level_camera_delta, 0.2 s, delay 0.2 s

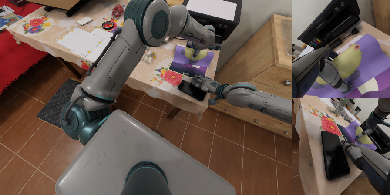R 310 523 270, 0 100 4, -24 -4 97, 26, tips 55 104 74, 27 140 92, 5 150 96, -18 143 92, -40 120 81. L 299 491 527, 0 100 -1, -23 -1 -97, 78, tips 15 -1 122, 21 -93 122, 4 -94 123, -12 -93 120, -28 -93 103. Camera 1265, 0 91 42, 100 0 0

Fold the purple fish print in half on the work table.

R500506497497500500485i500501500m500487513r500500500l500500499 L501503503499500500470t500483500i500513502m500509500r500510500l500508503
